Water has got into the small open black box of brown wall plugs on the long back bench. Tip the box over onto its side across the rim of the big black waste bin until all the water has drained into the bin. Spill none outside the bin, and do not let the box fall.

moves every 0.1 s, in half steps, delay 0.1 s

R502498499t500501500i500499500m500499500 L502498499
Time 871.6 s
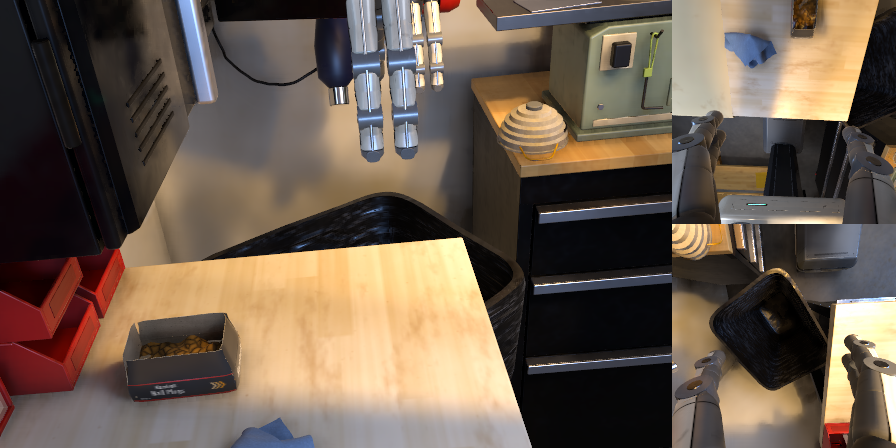C531 R522575470500600500501500400126t500425646i512574647m488574647e545522461 L504548371499600500499500600126t500575645i512426647m488426647e527498365

R501500493496504502500t500503501i500498501m500498501
R496504484493512504500t500508503i500494502m500494502
R490506473487522505500t500502501i500499501m500499501
R486510462481530506500t500510503i500492502m500492502
R483514452475538509500t500500498i500499499m500499499
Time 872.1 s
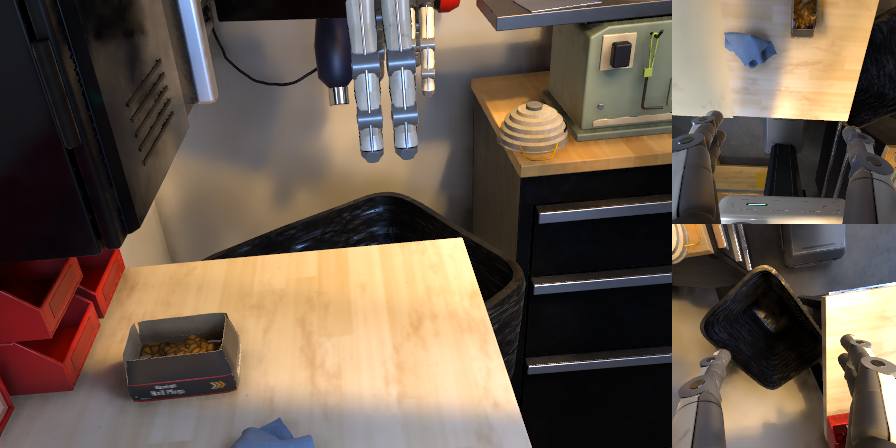C531 R520577466497600493489492401123t500430648i512570648m488570648e545523461 L504548371499600500499500600126t500575645i512426647m488426647e527498365

R482518446472544511500
R481518444469548510500t500499499i500501499m500501499
R479518445469550510500t500515503i500489502m500489502
R477518444469550510500t500504500i500498500m500498500
R476518440469548510500t500510501i500493501m500493501
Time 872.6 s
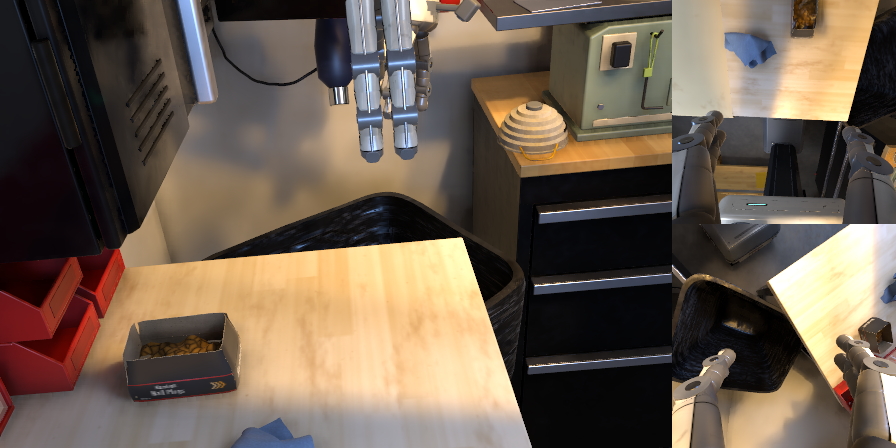C531 R513582451480594472451465420106t500439648i512563649m488563649e548530460 L504548371499600500499500600126t500575645i512426647m488426647e527498365

R473518437469548510500t500491497i500506498m500506498
R470520437467550511500t500491498
R466516434469550510500
R465512432469548510500
R464512431469548510500
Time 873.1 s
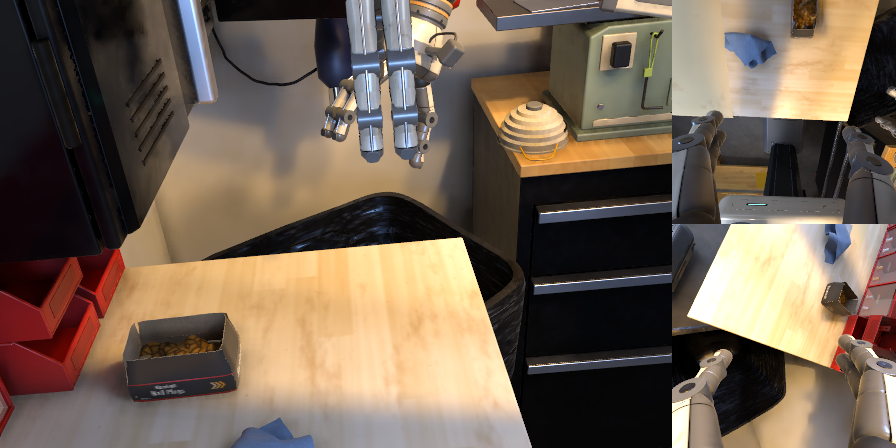C531 R504588433457581461427443462118t500432646i512567647m488567647e554540451 L504548371499600500499500600126t500575645i512426647m488426647e527498365

R466514430468550508500
R470514432470550507500
R470514437469550506500
R472514440469550506500
R473516442468550504500
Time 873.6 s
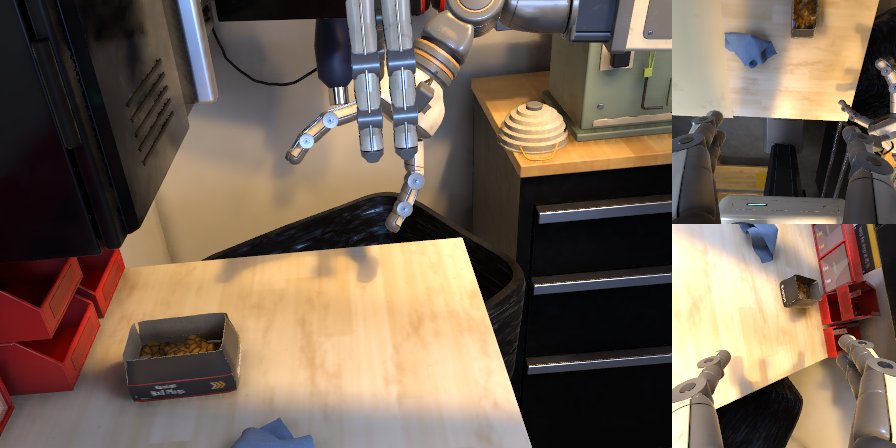C531 R494592416434567464425435517120t500431646i512568647m488568647e559551436 L504548371499600500499500600126t500575645i512426647m488426647e527498365

R474516444468548504500
R471516447465546503500
R469516451462546502500
R465516453462546502500
R461516453462544500500
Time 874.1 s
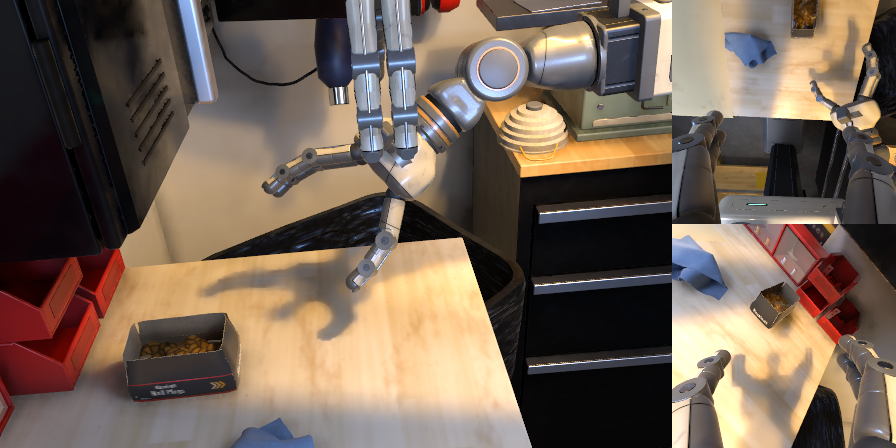C531 R485597402420556478445448566120t500431646i512568647m488568647e560560419 L504548371499600500499500600126t500575645i512426647m488426647e527498365

R455516451459542500500
R448514451457540501500
R444512448454540500500
R441506450457536501500
R442500456463532499500
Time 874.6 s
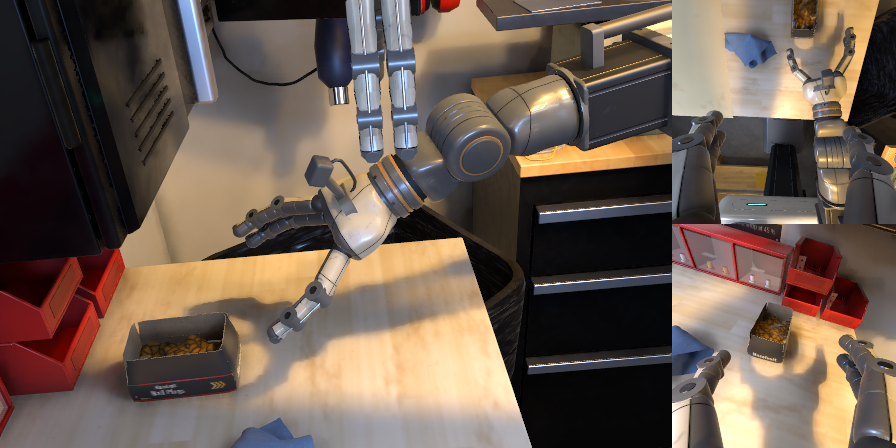C531 R471601388414550489477481595120t500431646i512568647m488568647e550567402 L504548371499600500499500600126t500575645i512426647m488426647e527498365

R455498468472524499500
R470494478479518500500
R485494490489512501500
R495496496496504500500
hold
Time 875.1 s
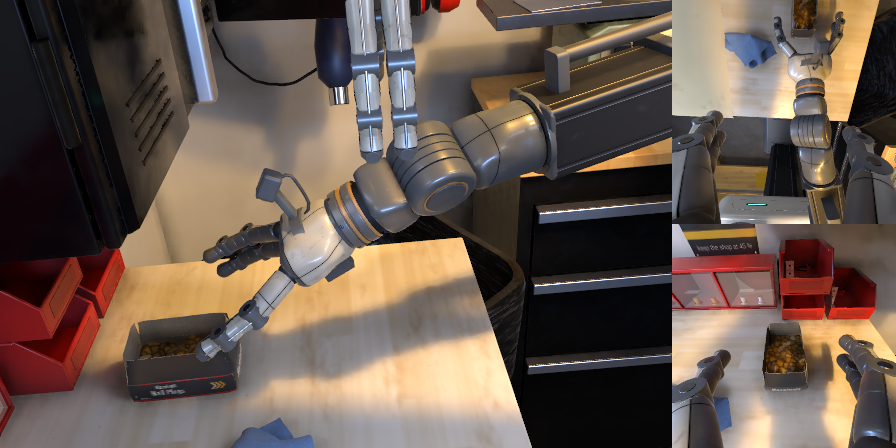C531 R462601381412548495494500600120t500431646i512568647m488568647e539568392 L504548371499600500499500600126t500575645i512426647m488426647e527498365

R503496501
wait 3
R504496500
hold
R503496501
hold
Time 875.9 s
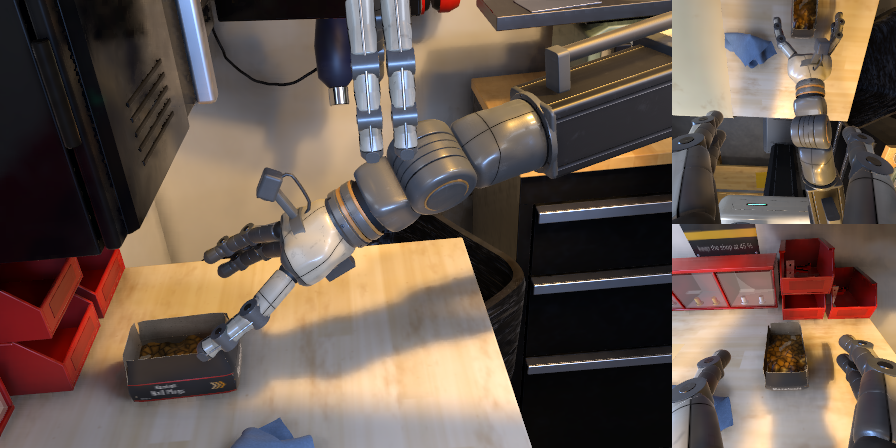C531 R462601381413548494494500600120t500431646i512568647m488568647e539568392 L504548371499600500499500600126t500575645i512426647m488426647e527498365

hold
R493510499
R482526496501502502500
R469542497
R461552496t500505500i500497500m500497500
R463548499i500496500m500496500
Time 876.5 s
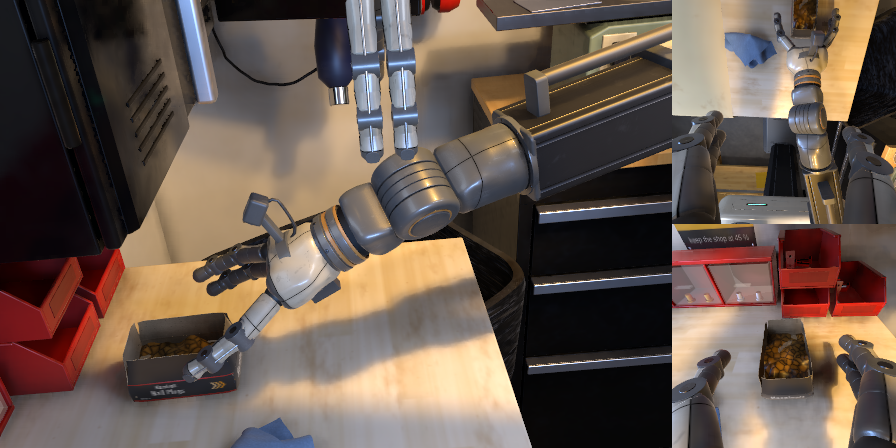C531 R456608381412548495495500600119t500431646i512568647m488568647e535573391 L504548371499600500499500600126t500575645i512426647m488426647e527498365

R470538500t500508500i500492500m500492500
R481524499t500509500i500489500m500489500
R490516499t500508500i500490500m500490500
R496506497t500506500i500496500m500496500
Rt500499500i500501500m500501500
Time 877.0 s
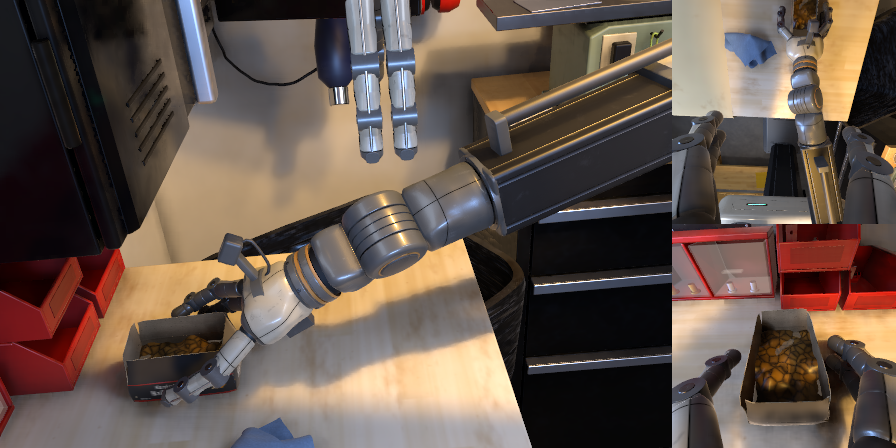C531 R450617380412548495495500600094t500444646i512555647m488555647e527582390 L504548371499600500499500600126t500575645i512426647m488426647e527498365

Rt500501501i500495500m500495500
R503496501t500499500i500498500m500498500
Rt500504499i500496499m500496499
Rt500504499i500496500m500496500
Rt500504500i500496500m500496500
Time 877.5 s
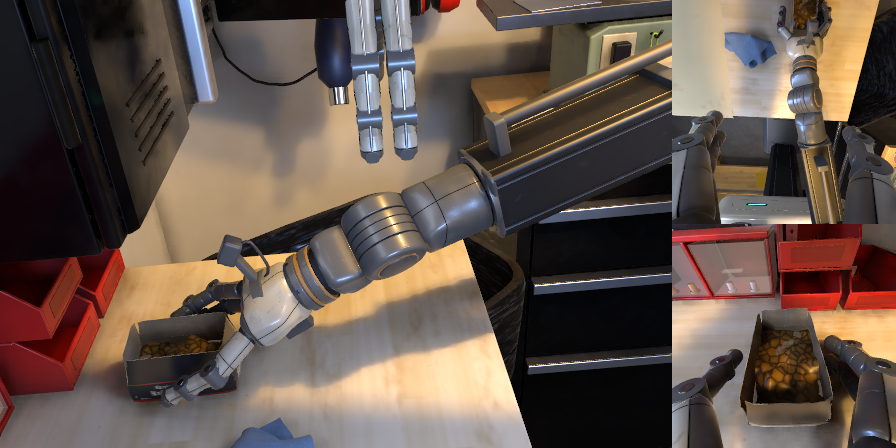C531 R450617380412548495495500600088t500446646i512551647m488551647e527582390 L504548371499600500499500600126t500575645i512426647m488426647e527498365

Rt500503500i500495500m500495500
Rt500503500i500495500m500495500
Rt500503500i500495500m500495500
Rt500503500i500495500m500495500
Rt500504500i500495500m500500499
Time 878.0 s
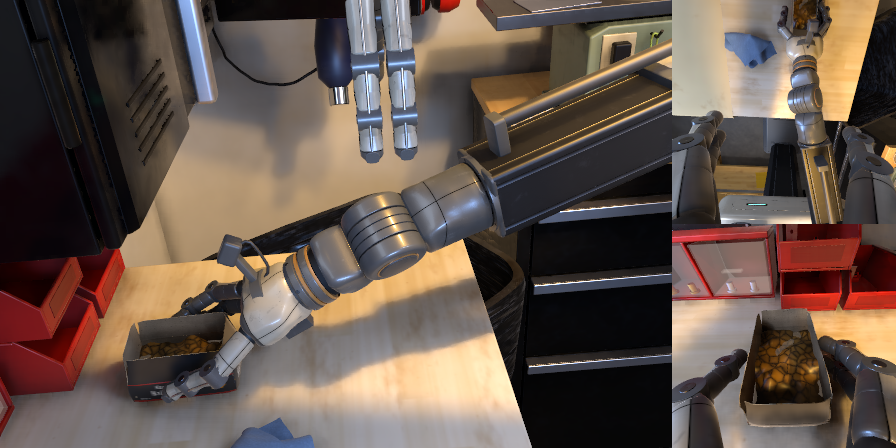C531 R450617380412548495495500600077t500451646i512544647m488545647e527582390 L504548371499600500499500600126t500575645i512426647m488426647e527498365

Rt500504500i500495500m500501500
Rt500504500i500500499
Rt500503500i500501500
Rt500504500
Rt500505500
hold
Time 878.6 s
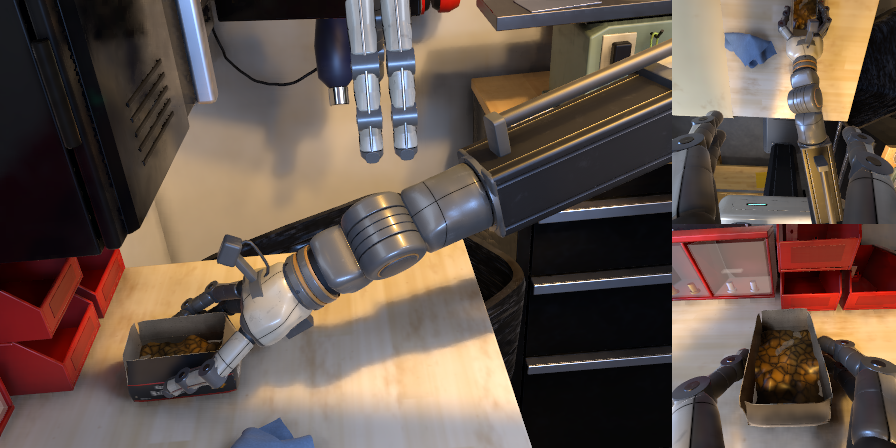C531 R450617380412548495495500600070t500457646i512544647m488546647e527582390 L504548371499600500499500600126t500575645i512426647m488426647e527498365

Rt500505500
Rt500505499i500496500m500496500
Rt500514497i500488499m500488499
Rt500523495i500481498m500481498
Rt500524494i500480497m500480498
Rt500525494i500479497m500479498
Rt500525494i500479497
Rm500479497
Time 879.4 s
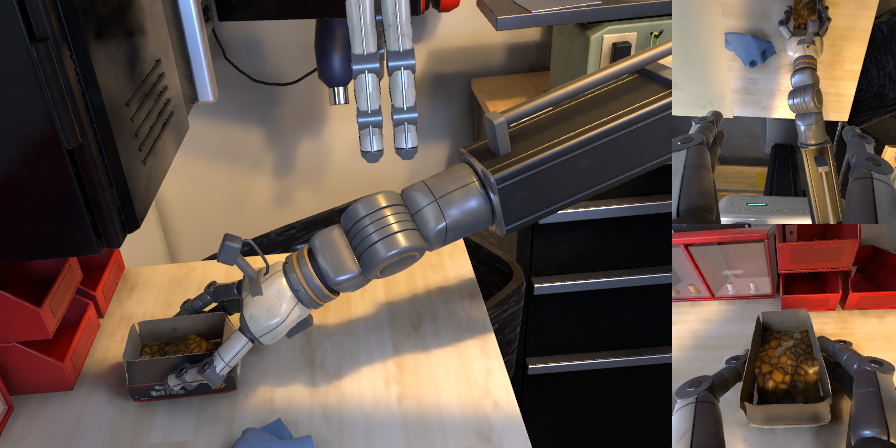C531 R450617380412548495495500600063t500463645i512541647m488544647e527582390 L504548371499600500499500600126t500575645i512426647m488426647e527498365

hold
hold
R502490499
R502478499
R504462503
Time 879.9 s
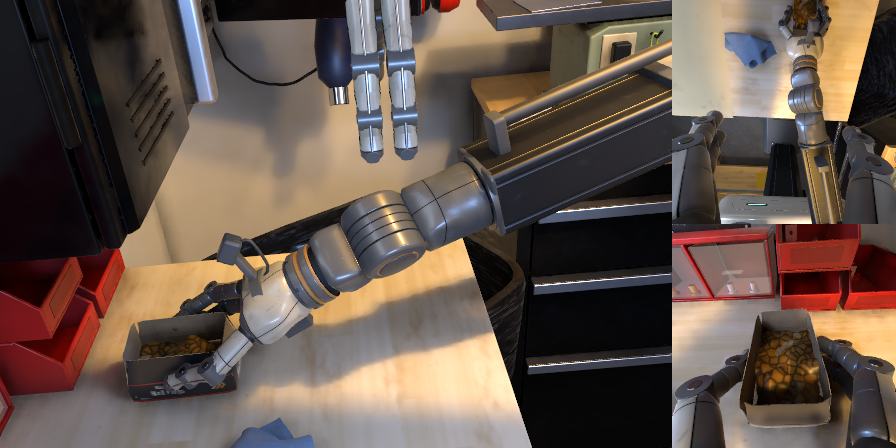C531 R450617380412548495495500600062t500462645i512541647m488543647e527581390 L504548371499600500499500600126t500575645i512426647m488426647e527498365

R507452510
R518458529
R528468551500498500500
R539474568
R547478577501498502500
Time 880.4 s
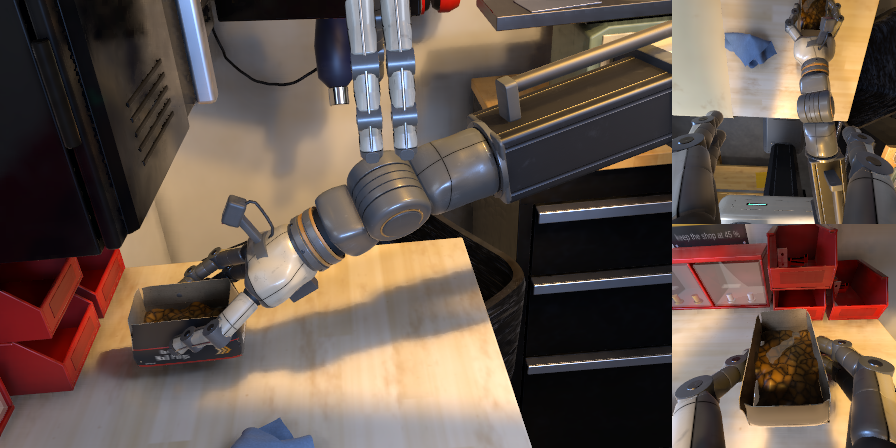C531 R453608386413548495494500600062t500463645i512541647m488543647e531574396 L504548371499600500499500600126t500575645i512426647m488426647e527498365

R549480582501496502500
R547484586500496500500
R547484591
R550486591500498500500
R550490587
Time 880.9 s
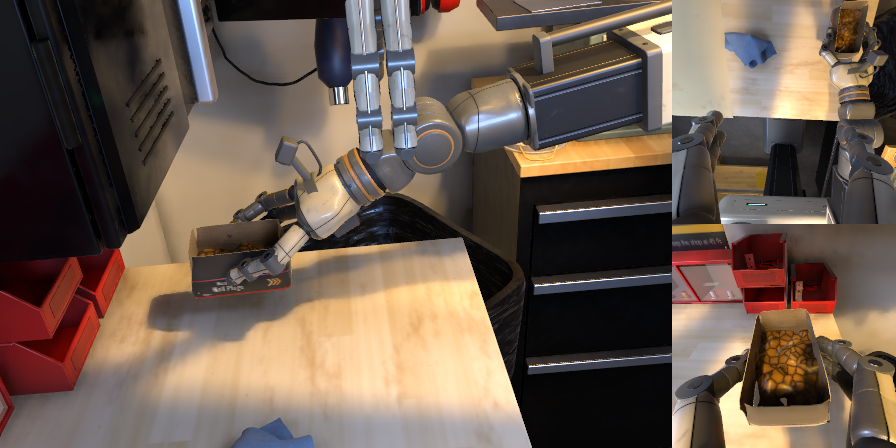C531 R465605409412548492491500600062t500463645i512541647m488543647e543571416 L504548371499600500499500600126t500575645i512426647m488426647e527498365

R548496583502496499500
R551502581
R554506582500496500500
R557516580
R556526579500496500500
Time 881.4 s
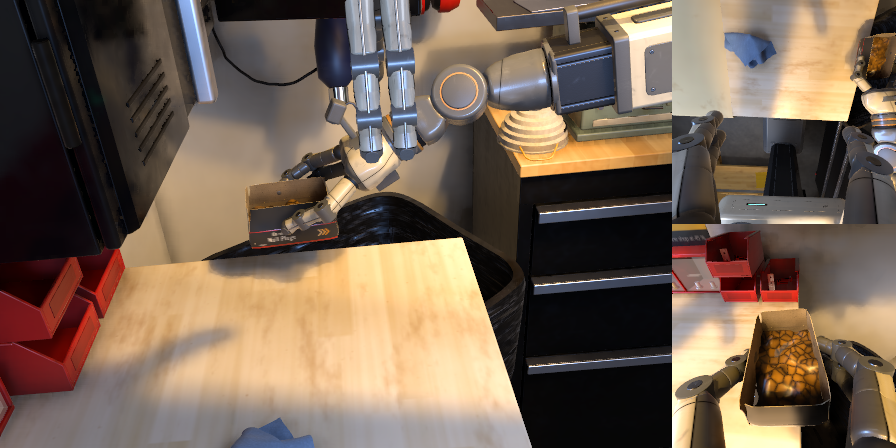C531 R478605432413548490488500599062t500463645i512541647m488543647e556571435 L504548371499600500499500600126t500575645i512426647m488426647e527498365

R555534572502496499500
R552540567503496501500
R552550563500494500500
R550556559500494500500
R548560554502496499500
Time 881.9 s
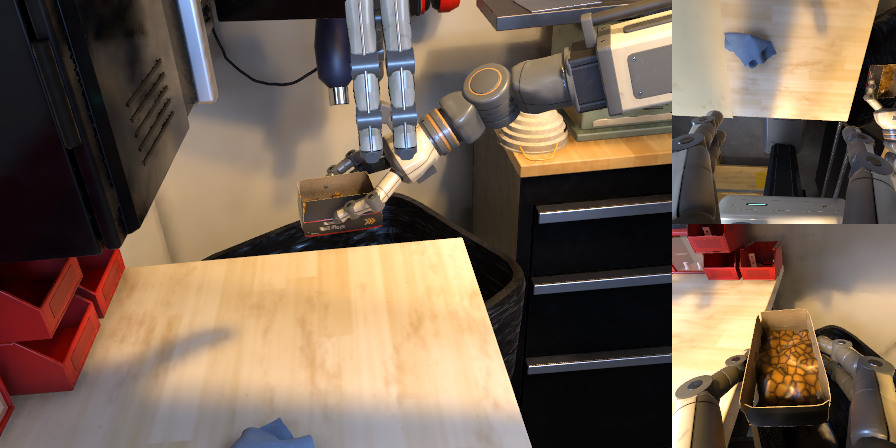C531 R492617452413548486484500599062t500463645i512541647m488543647e568580452 L504548371499600500499500600126t500575645i512426647m488426647e527498365

R544562547502496499500 L504496498
R542560543500494500500
R538556541
R533548536502496499500
R529540532
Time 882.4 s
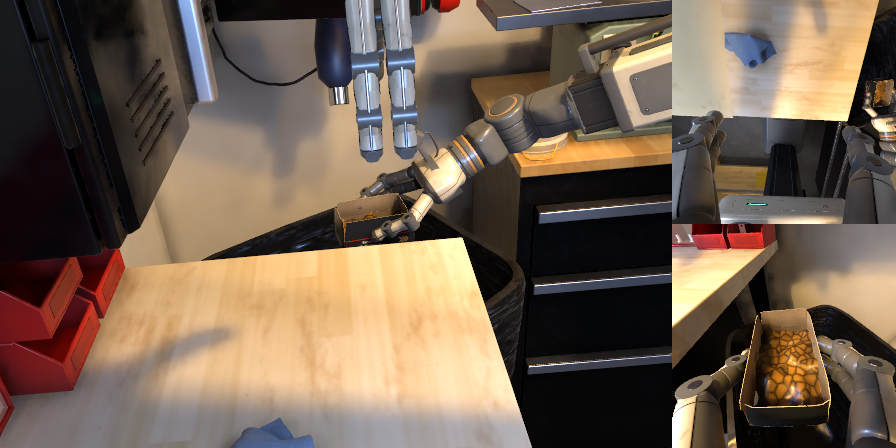C531 R503634465414547482479500598062t500463645i512541647m488543647e575594464 L504548371499600500499500600126t500575645i512426647m488426647e527498365

R522528524500498500500
R518518515
R510508506
hold
R502494499
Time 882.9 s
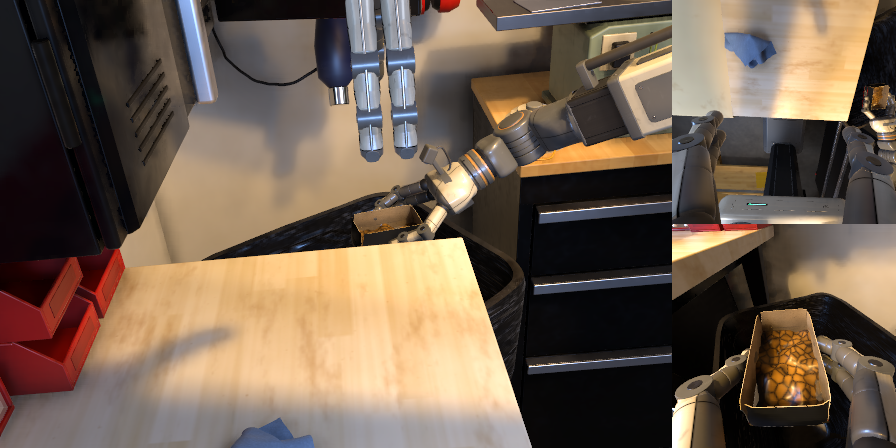C531 R508643471414547481478500597062t500463645i512541647m488543647e578601470 L504548371499600500499500600126t500575645i512426647m488426647e527498365

hold
hold
hold
hold
R503494496
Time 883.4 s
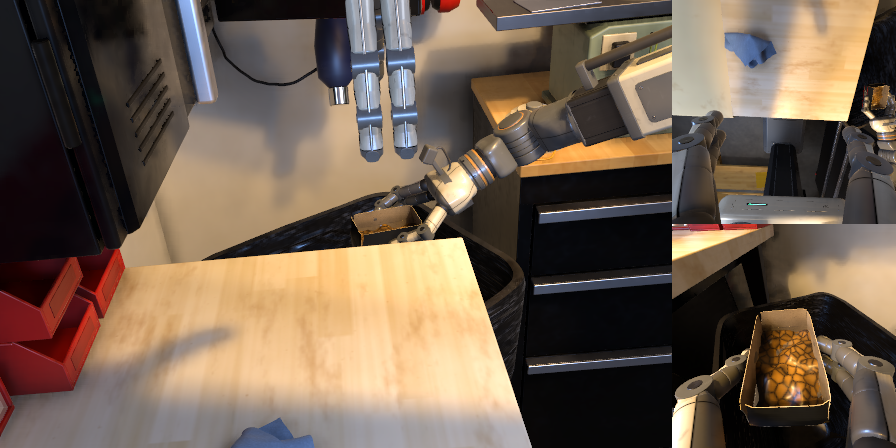C531 R508643471414548481478499597062t500463645i512541647m488543647e578600470 L504548371499600500499500600126t500575645i512426647m488426647e527498365

hold
hold
hold
hold
hold
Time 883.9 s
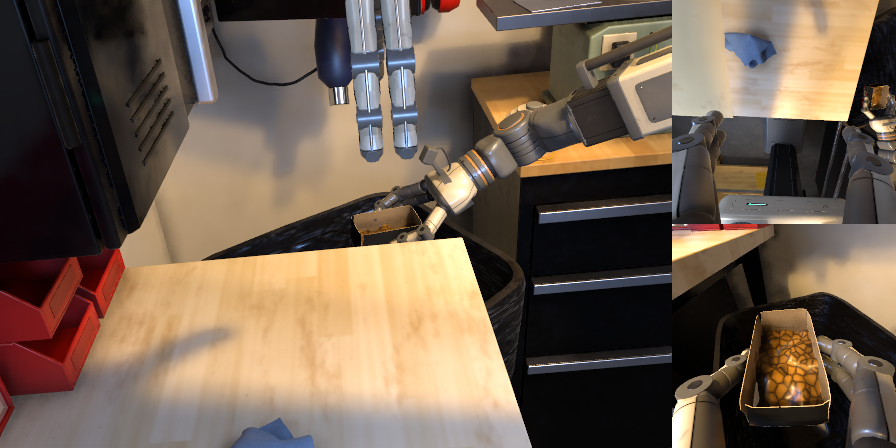C531 R508642471414548481478499597062t500463645i512541647m488543647e578600470 L504548371499600500499500600126t500575645i512426647m488426647e527498365

hold
hold
R503494501501498497500
R506502503502498492500
R511512508503498485500
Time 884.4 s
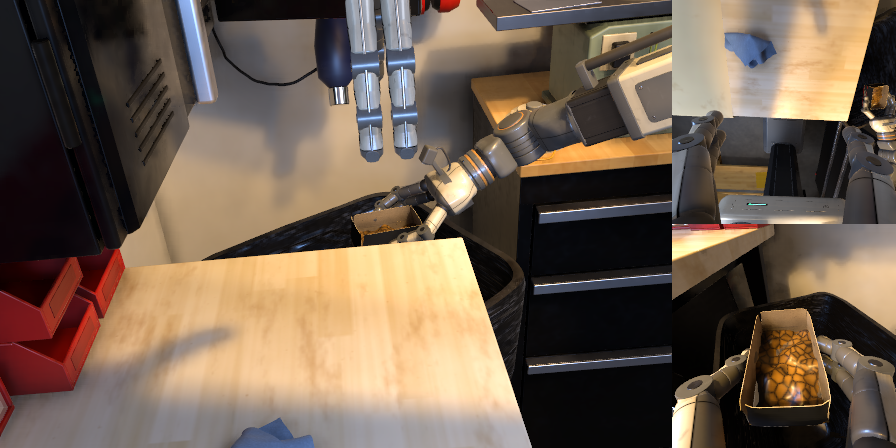C531 R508642471415548480477499597062t500463645i512541647m488543647e578600470 L504548371499600500499500600126t500575645i512426647m488426647e527498365

R515518510505496477500
R515520515508496473500
R518520515508496468500
R520518516509494466500
R520512516510494465500
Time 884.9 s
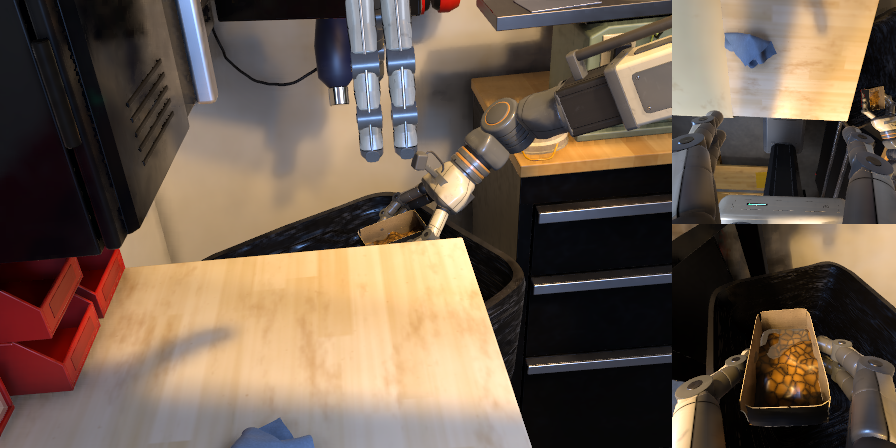C531 R512649474428567481474500597062t500463645i512541647m488543647e574597473 L504548371499600500499500600126t500575645i512426647m488426647e527498365

R520510516510494465500
R521506518510494465500
R522502520512496464500
R521498518513496466500
R519496515513494466500
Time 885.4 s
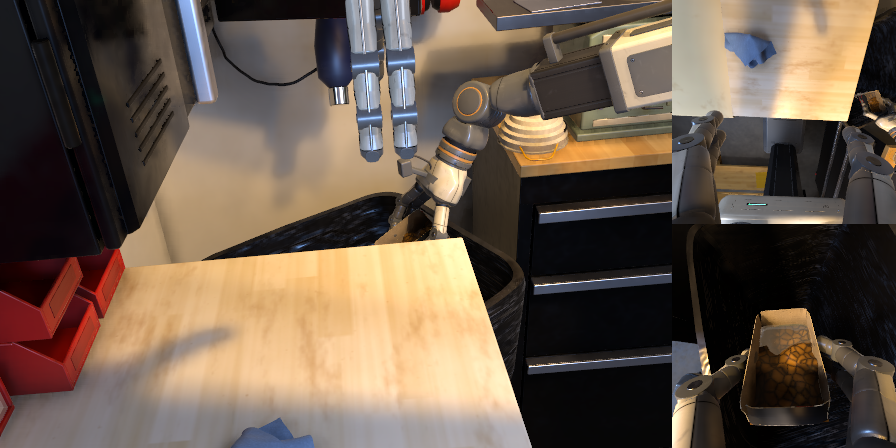C531 R518654479455588485469500595062t500463645i512541647m488543647e565591476 L504548371499600500499500600126t500575645i512426647m488426647e527498365

R519494515513494466500
R519492515513494466500
R521494514513494466500
R521494514513494466500
R520494512513494466500
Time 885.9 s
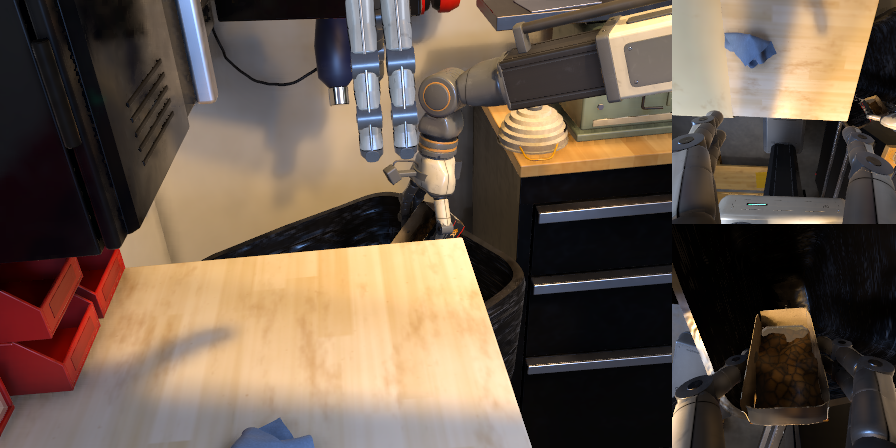C531 R523654484486599495464500593062t500463645i512541647m488543647e553586475 L504548371499600500499500600126t500575645i512426647m488426647e527498365

R519492510513494466500
R521492509513494466500
R522494511516494466500
R522494511516494466500
R522492511516494466500
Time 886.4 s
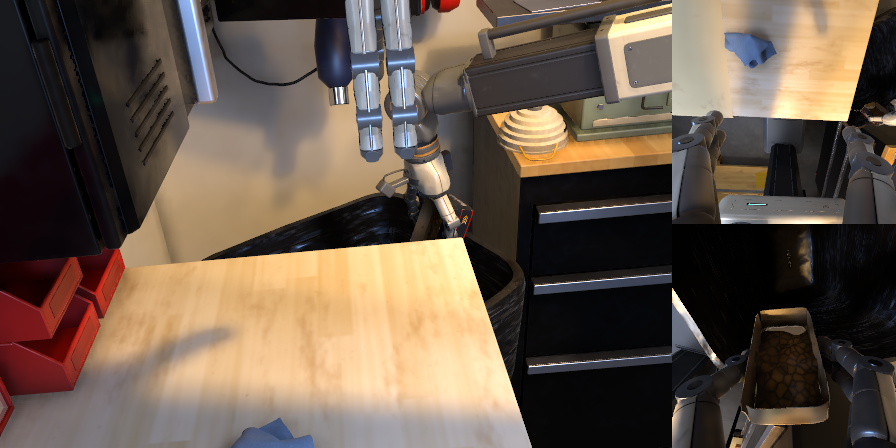C531 R530654488518598508459500591062t500463645i512541647m488543647e540587473 L504548371499600500499500600126t500575645i512426647m488426647e527498365

R522490511516494466500
R519490510516494466500
R519492510515494469500
R520492507514494472500
R516494505511496478500
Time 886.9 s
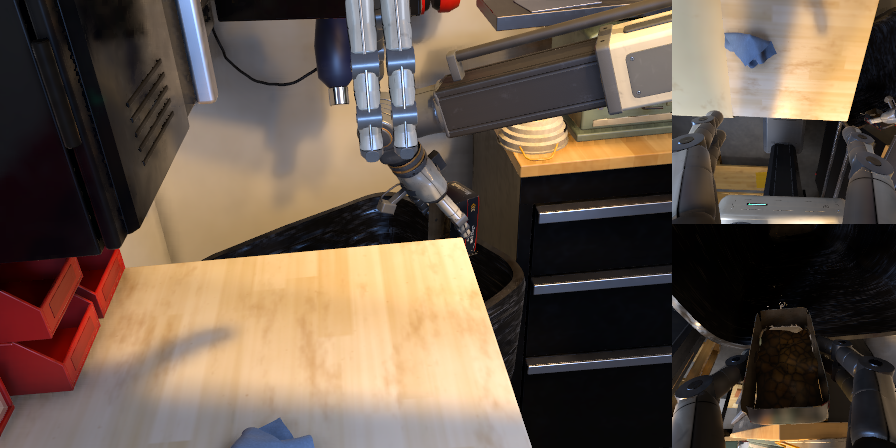C531 R535652492546586523454500589062t500463645i512541647m488543647e530592469 L504548371499600500499500600126t500575645i512426647m488426647e527498365

R511494503509498484500
R508494502
hold
hold
hold
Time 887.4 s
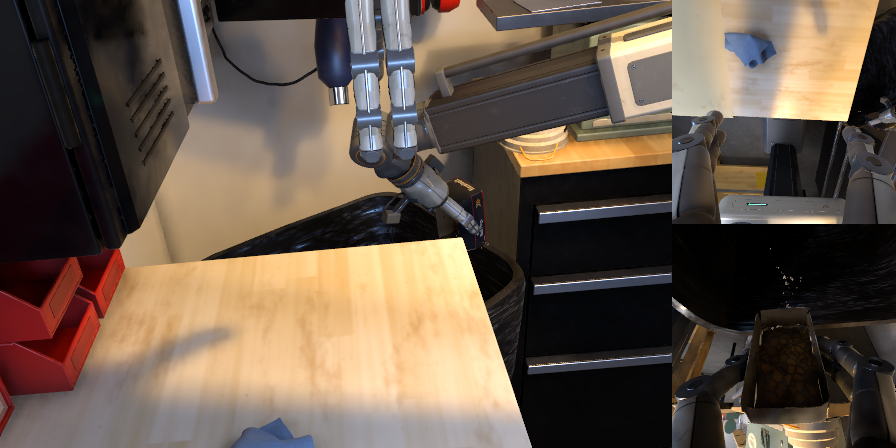C531 R538652494555578530453500588062t500463645i512541647m488543647e527596467 L504548371499600500499500600126t500575645i512426647m488426647e527498365

hold
R502494499
R507494501
R511494503501498497500
R512496505
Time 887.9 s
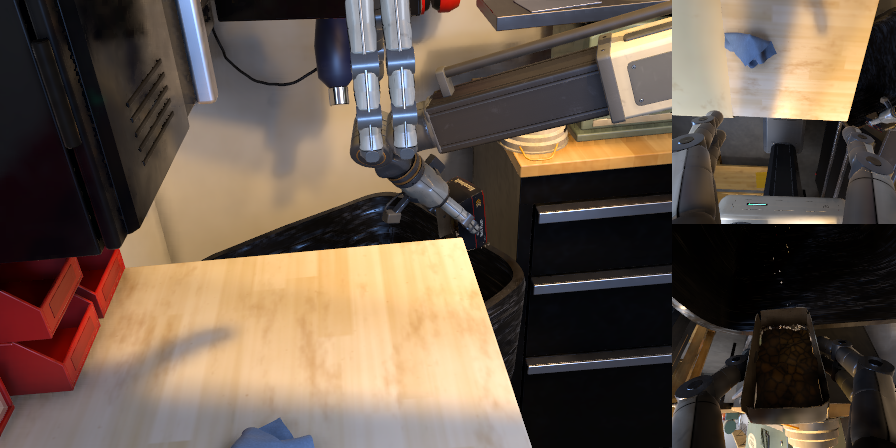C531 R539652494555578529453500588062t500463645i512541647m488543647e527596467 L504548371499600500499500600126t500575645i512426647m488426647e527498365

R509498504500500500500
R509498504
R509500504
R508502502
R507502501
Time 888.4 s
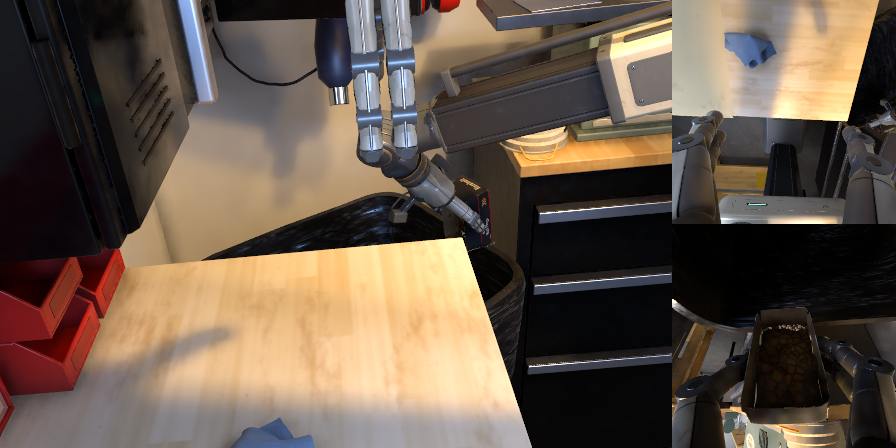C531 R541653495555578530452501588062t500463645i512541647m488543647e529597468 L504548371499600500499500600126t500575645i512426647m488426647e527498365

R504502500
R503504501
R502506499
R501506497
R501506497
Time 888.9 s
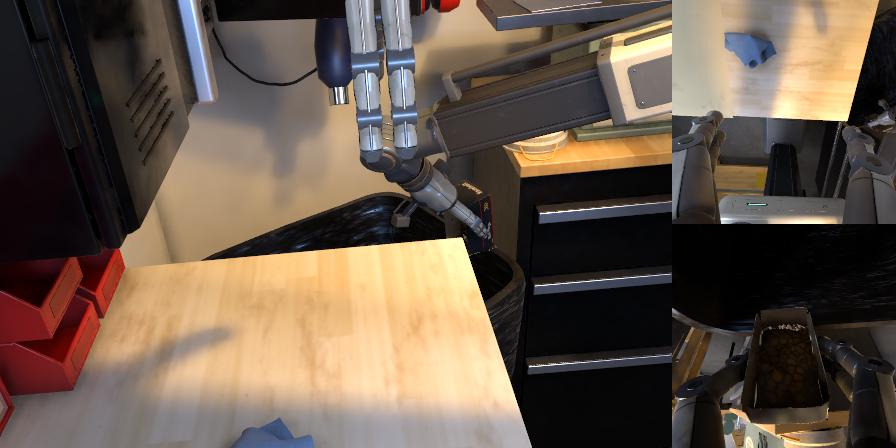C531 R542656496555578530452500588062t500463645i512541647m488543647e530599469 L504548371499600500499500600126t500575645i512426647m488426647e527498365

R503506496
R502492499
hold
R504494500
hold
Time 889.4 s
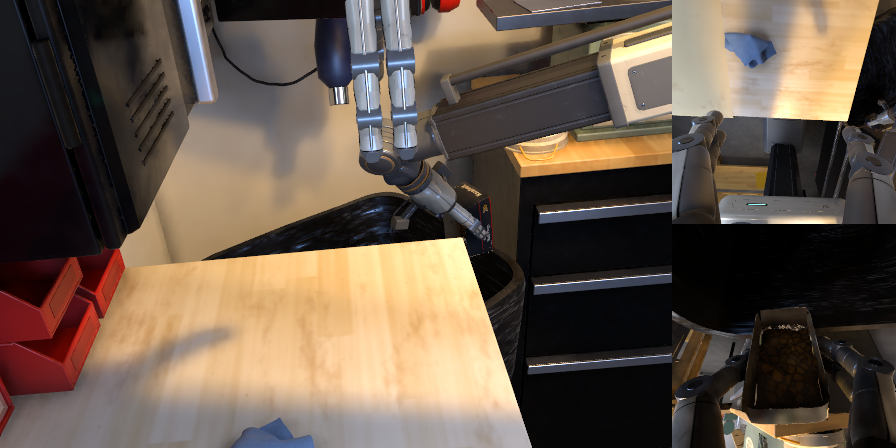C531 R542656496556578530452501588062t500463645i512541647m488543647e530600469 L504548371499600500499500600126t500575645i512426647m488426647e527498365

hold
hold
hold
hold
hold
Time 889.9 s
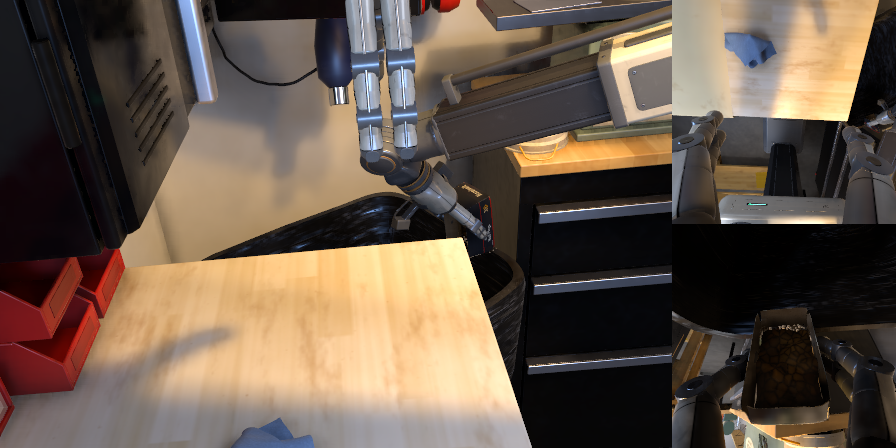C531 R542656496555578530452501588062t500463645i512541647m488544647e530600469 L504548371499600500499500600126t500575645i512426647m488426647e527498365

hold
Rt500524495i500479496
hold
hold
hold
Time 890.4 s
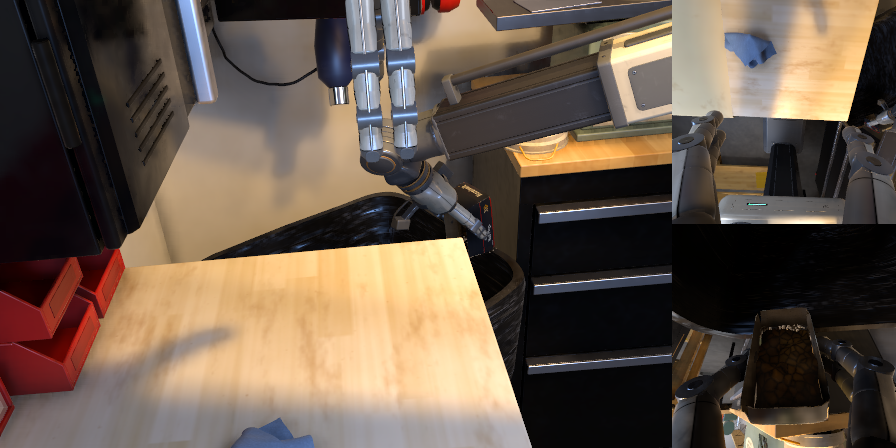C531 R542656496555578530452501588062t500462645i512540646m488543647e530600469 L504548371499600500499500600126t500575645i512426647m488426647e527498365

hold
hold
hold
hold
hold
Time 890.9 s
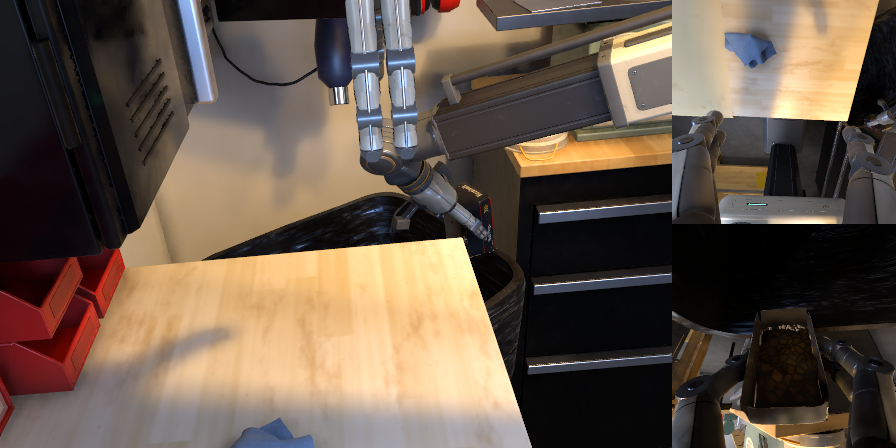C531 R542656496556578530452501588062t500462645i512540646m488543647e530600469 L504548371499600500499500600126t500575645i512426647m488426647e527498365

hold
hold
hold
hold
hold
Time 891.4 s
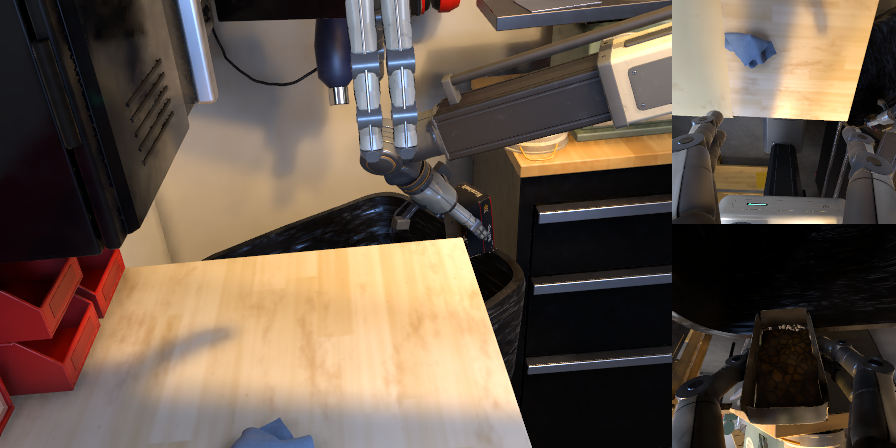C531 R542656496556578530452501588062t500462645i512540646m488543647e530600469 L504548371499600500499500600126t500575645i512426647m488426647e527498365

hold
hold
hold
hold
hold
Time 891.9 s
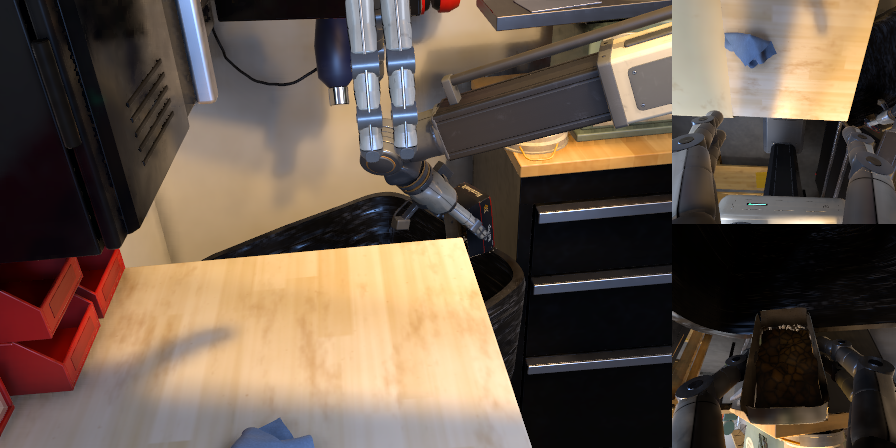C531 R542656496556578530452501588062t500462645i512540646m488543647e530600469 L504548371499600500499500600126t500575645i512426647m488426647e527498365

hold
hold
hold
hold
hold
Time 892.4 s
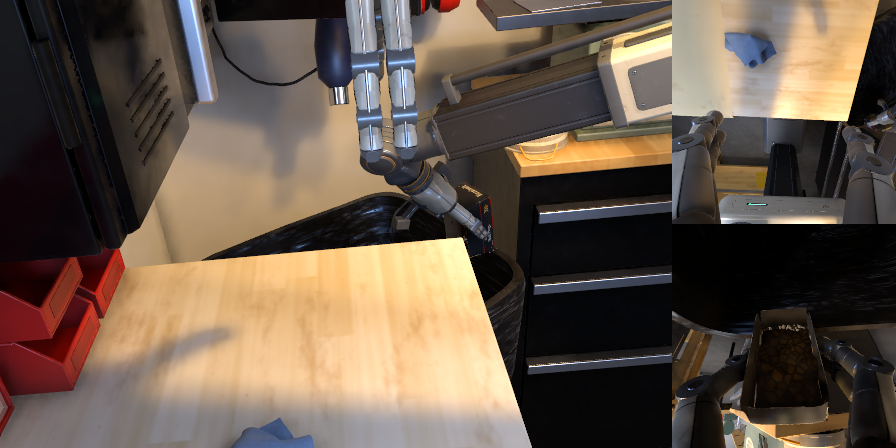C531 R542656496556578530452501588062t500462645i512540646m488543647e530600469 L504548371499600500499500600126t500575645i512426647m488426647e527498365

hold
hold
hold
hold
hold
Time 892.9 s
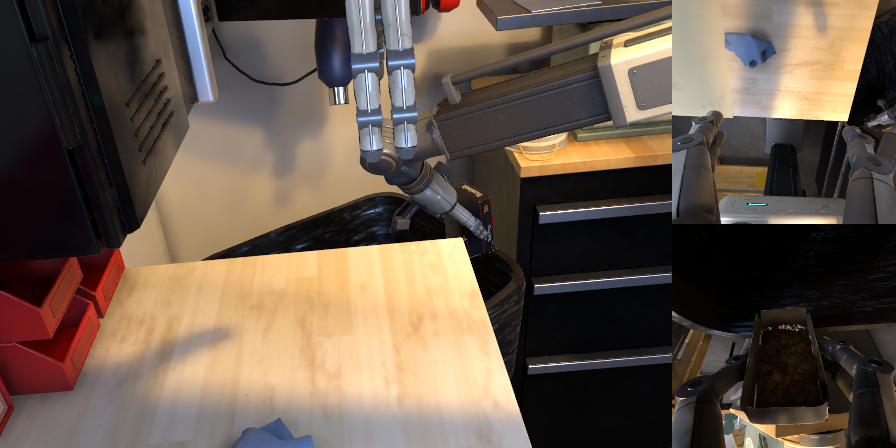C531 R542656496556578530452501588062t500462645i512540646m488543647e530600469 L504548371499600500499500600126t500575645i512426647m488426647e527498365

hold
hold
hold
hold
hold
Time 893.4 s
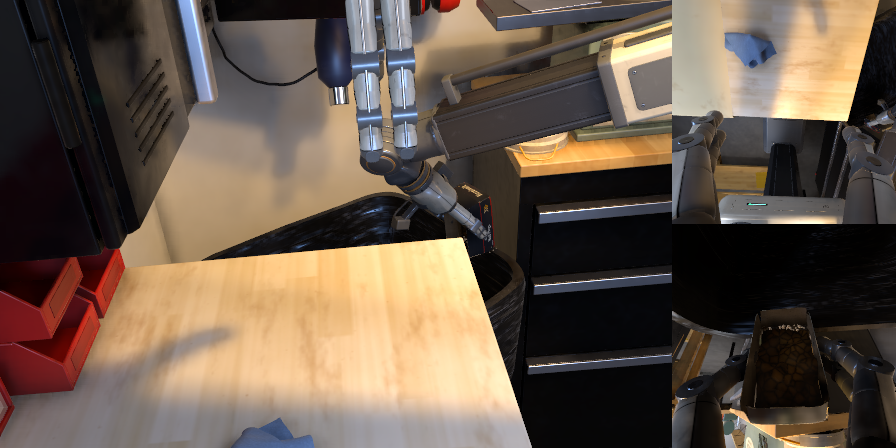C531 R542656496556578530452501588062t500462645i512540646m488543647e530600469 L504548371499600500499500600126t500575645i512426647m488426647e527498365

hold
hold
hold
hold
hold
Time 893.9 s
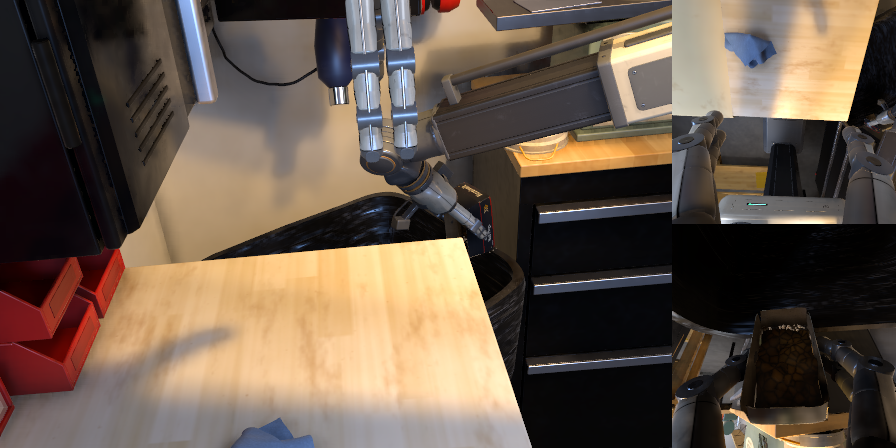C531 R542656496556578530452501588062t500462645i512540646m488543647e530600469 L504548371499600500499500600126t500575645i512426647m488426647e527498365

R503480496
R502462495501500502500
R487448484496504509500
R470444475492508518500
R458438468488510525500
